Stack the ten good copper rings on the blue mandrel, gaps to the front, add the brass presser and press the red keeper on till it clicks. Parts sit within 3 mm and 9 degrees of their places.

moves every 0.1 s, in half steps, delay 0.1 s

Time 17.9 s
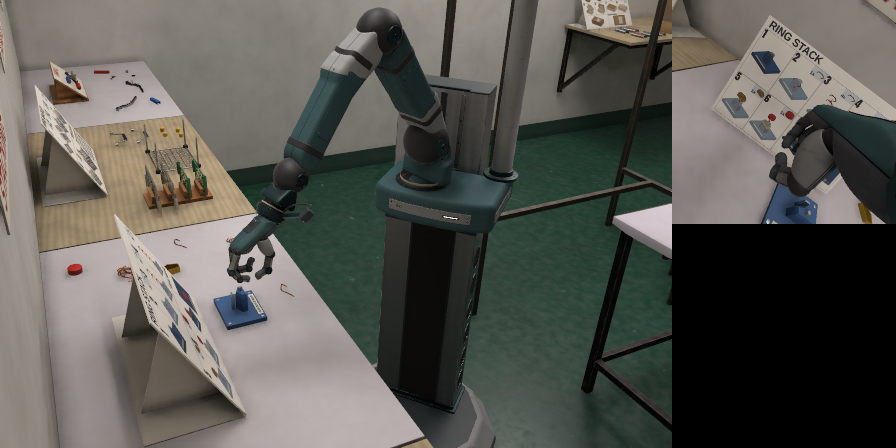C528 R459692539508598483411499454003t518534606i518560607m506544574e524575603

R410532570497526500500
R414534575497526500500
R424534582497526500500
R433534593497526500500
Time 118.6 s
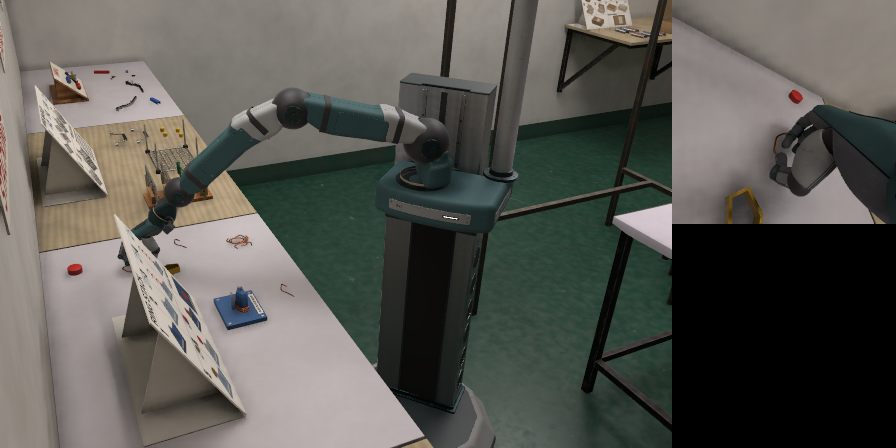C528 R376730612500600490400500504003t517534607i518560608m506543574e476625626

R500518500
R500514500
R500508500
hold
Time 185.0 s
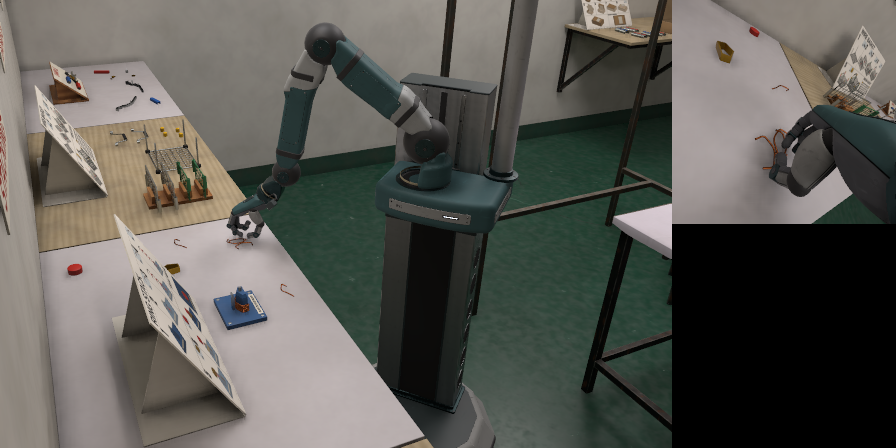C528 R440728649497600492404500529003t518534606i518560608m506544574e495592644

R500518500
R502514499
hold
R500502500
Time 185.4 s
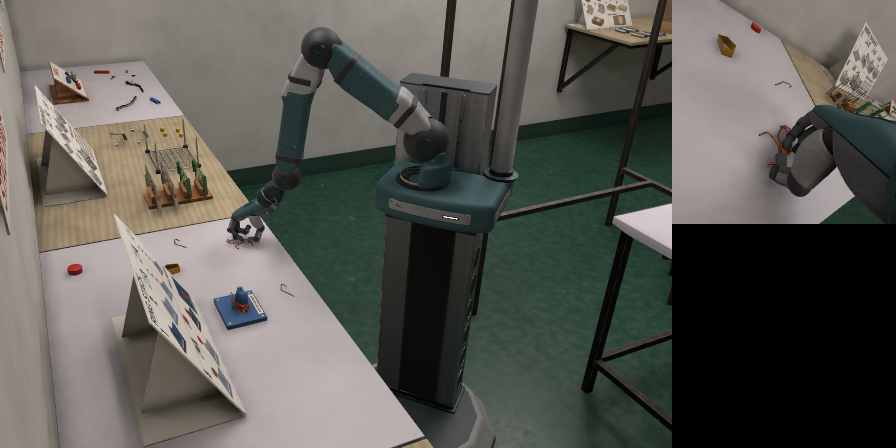C528 R440732649497600492404500529003t518534606i518560608m506544574e493594645

hold
Rt499505500i500495500
hold
Rt500504500
Ri501495500
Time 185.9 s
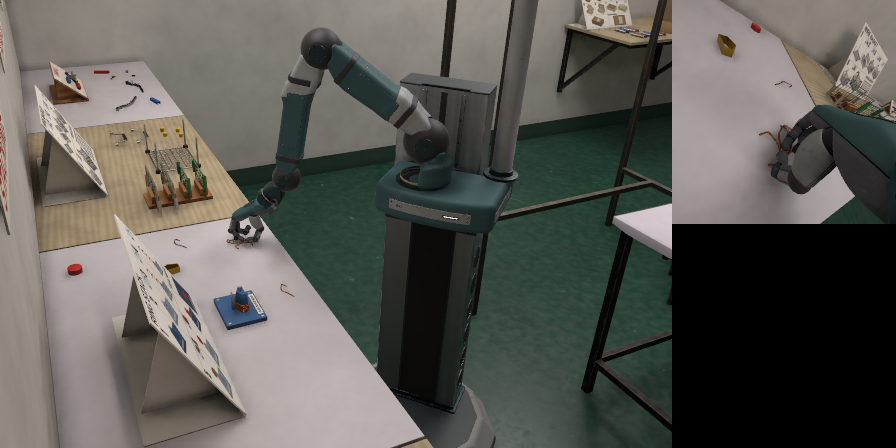C528 R440732649497600492404500529000t517538606i519556608m506543574e492594645

Ri501495500
Rt500497500i500499500
Rt501504497i501495497m500500499
Rt501511493i502490493m500500497
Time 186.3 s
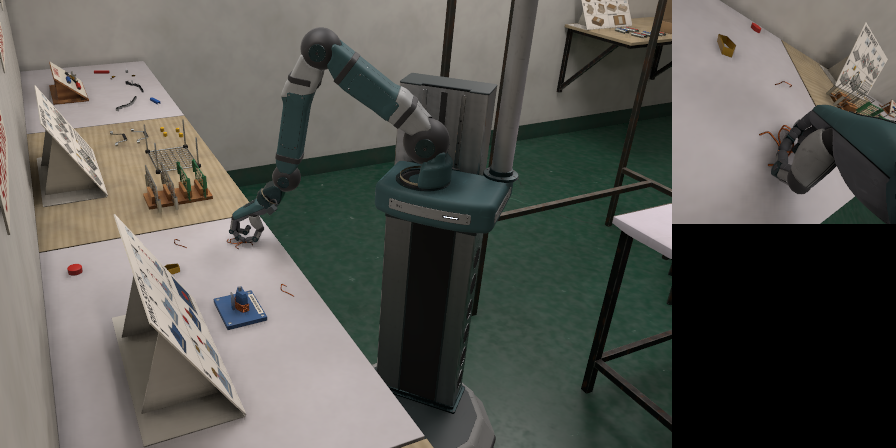C528 R440732649497600492404500529000t518538606i519553608m506543574e492594645

Rt502515491i503486491
Rt502514492m500500497
Rm500500497
Rm500500497
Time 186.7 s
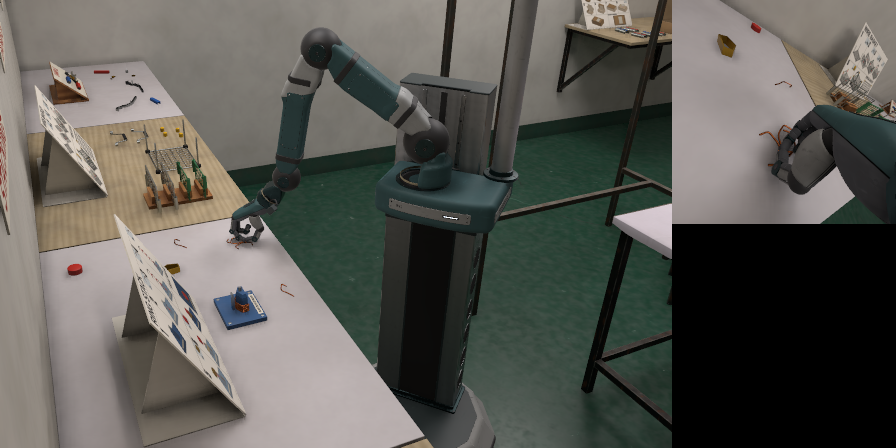C528 R440732649497600492404500529000t518539606i519551608m506544571e492594645

Rm500500497
hold
Rm500500497
hold
Rm500500497
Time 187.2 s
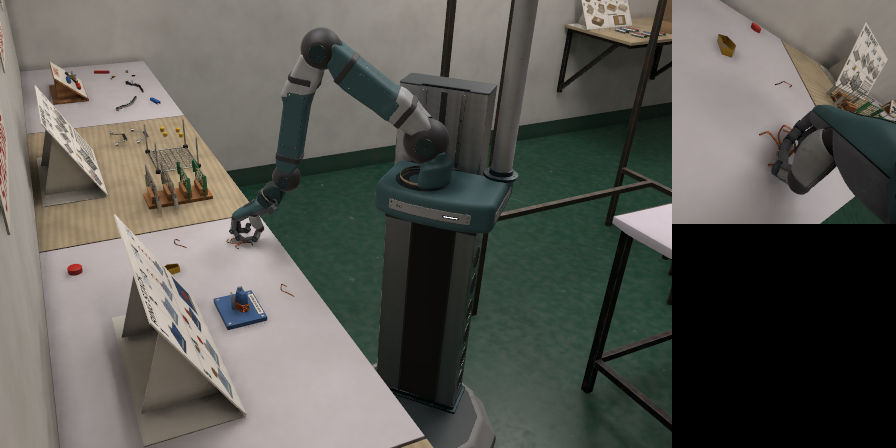C528 R440732649497600492404500529000t518539606i519551608m506544566e492594645

R500496500t502513492i503488491m500500497
R500490500t502512493i503489492m500501498
R500482500
R500472500t501511494m500501499
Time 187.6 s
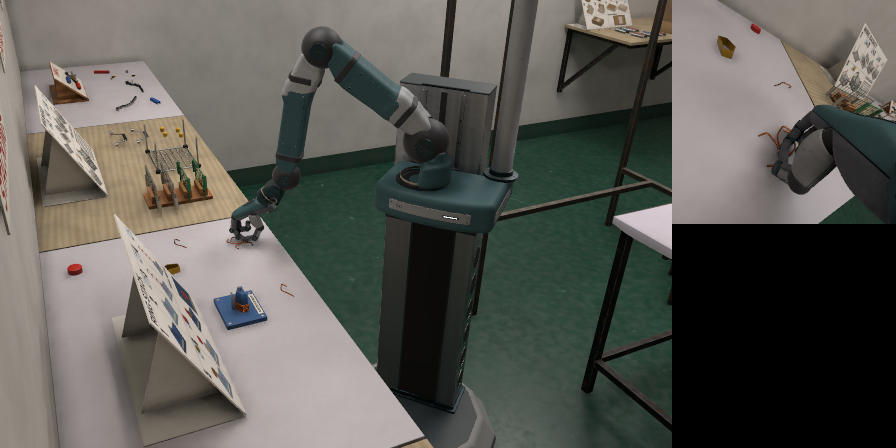C528 R440730649497600492404500529000t518539606i519551608m507544563e493594645

R502466493505492496500i502490493
R504464482511478492500
R507470470519462486500
R509482458526448481500
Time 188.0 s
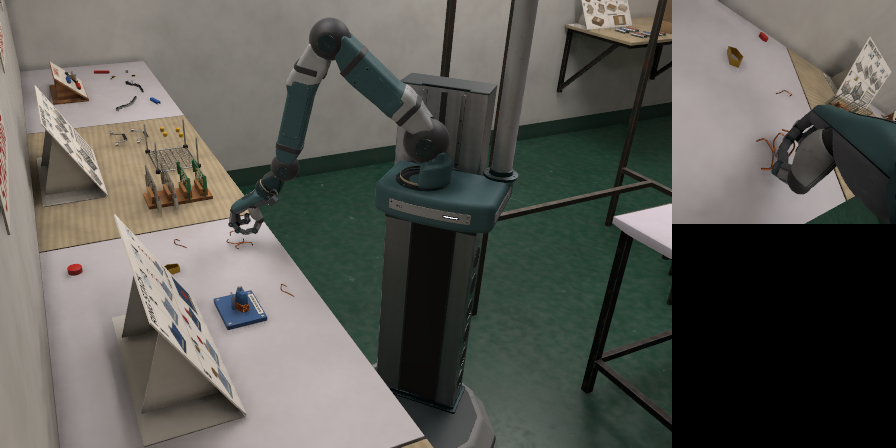C528 R441724647501600497402502519000t518539606i520551608m507545563e498588643

R508492451528440481500
R507496447528436481500
R507498447528434481500
R507498447527432482500
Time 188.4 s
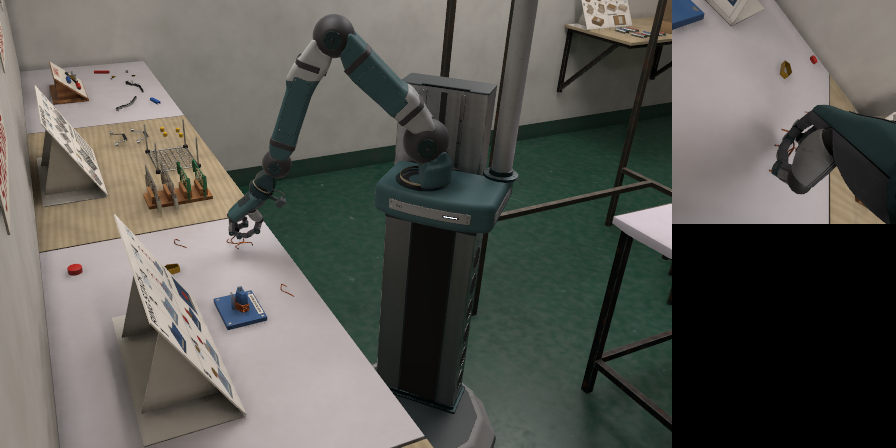C528 R443722639511597520404516478000t518539606i520551608m507545563e500585637

R505498446525432483500
R503496445524432485500
R503496445524432485500
R502498443522430486500
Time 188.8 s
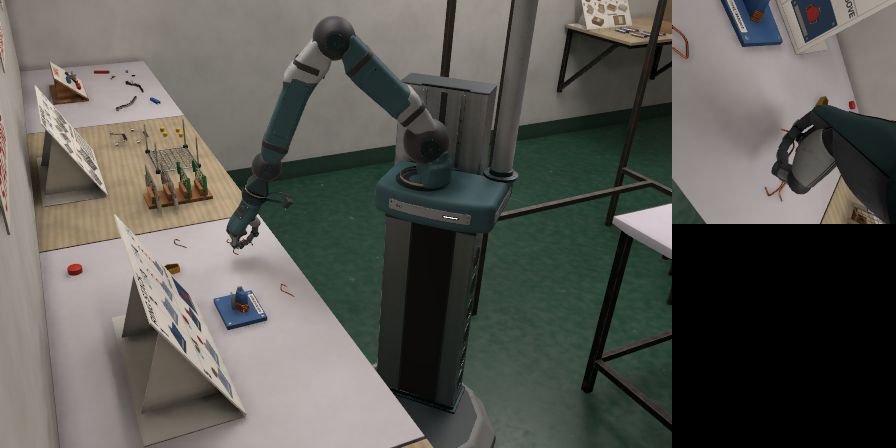C528 R444721629506590542427533440000t518539606i520551608m507545563e500585630

R504500442522430486500
R502498443519430486500
R502498446516436488500
R501500452513446490500
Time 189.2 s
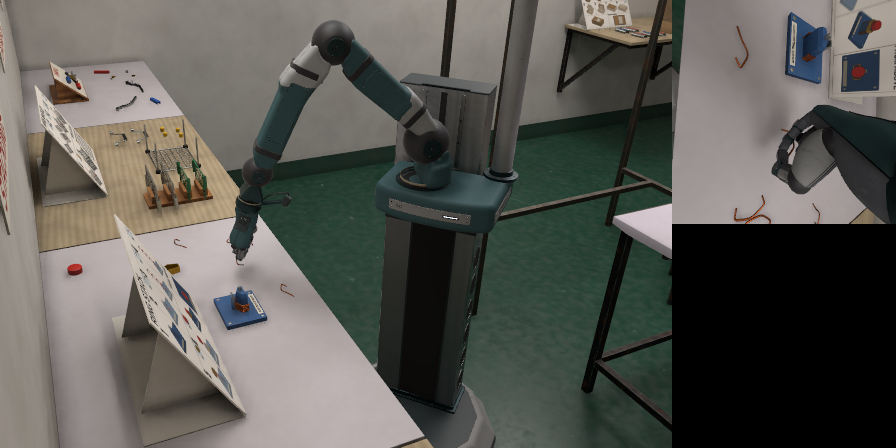C528 R444720619490583555468550419000t518539606i520551608m507545563e500586623

R502508463510458493500
R501514474508470494500
R501514484505482496500t502510495
hold
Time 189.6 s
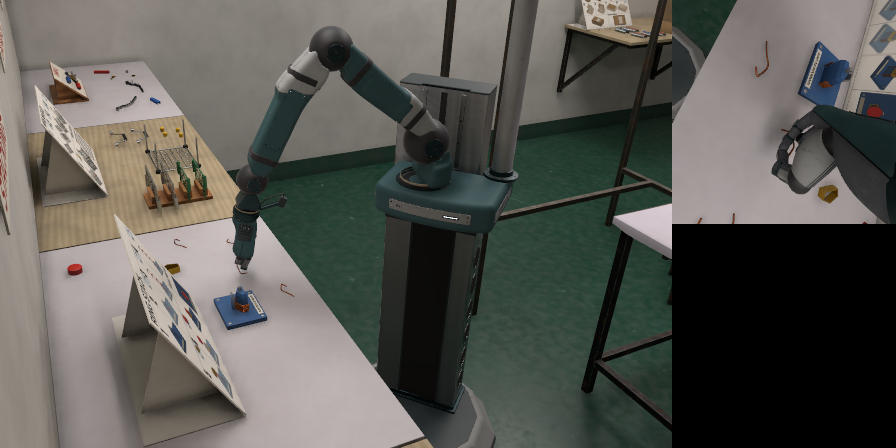C528 R443722612479580556494556417000t518539606i520551608m507545563e499588618

R500502497500498500500
hold
hold
hold
R500506500504504485500
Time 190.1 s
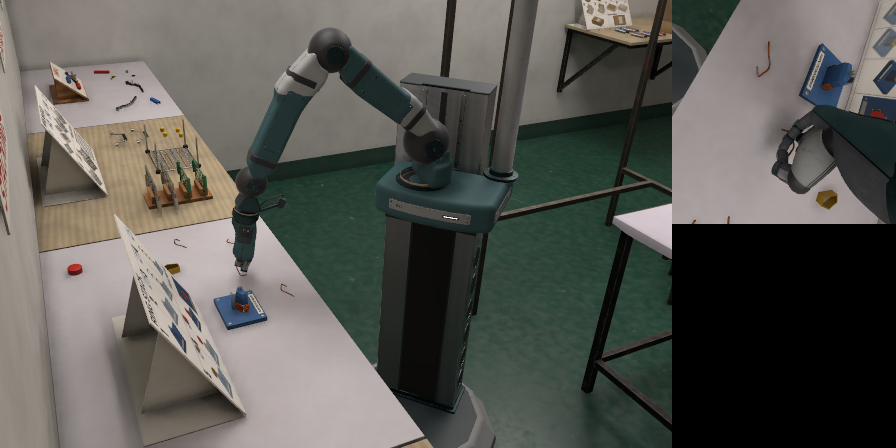C528 R443723611478580556496556417000t518539606i520551608m507545563e498589617

R499510498505506471500
R498514497508508464500
R498514497509508466500
R499510498506506478500
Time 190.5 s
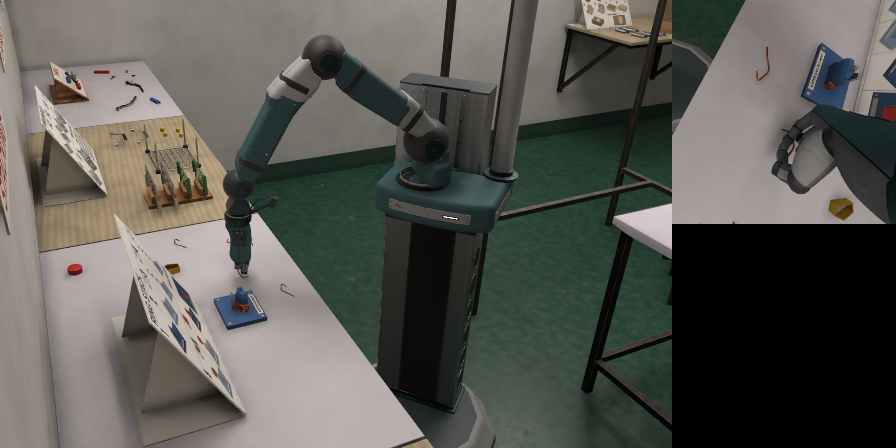C528 R444724611493580559502559420000t518539606i520551608m507545563e494594616

R500506500t501507496i501492495
Rt500503499i500497499
R502502499t500499500i500501500
Rt500497500i500503500
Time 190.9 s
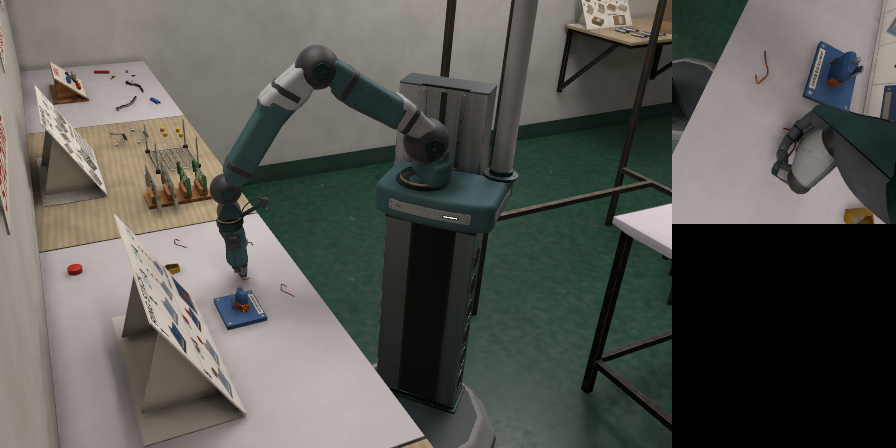C528 R444726611502579561506561421000t518539606i519551608m507545563e491598616

Rt500494500i500506500
Rt500495500i499508500m500499505
Rt500498500m500499506
Rm500500506
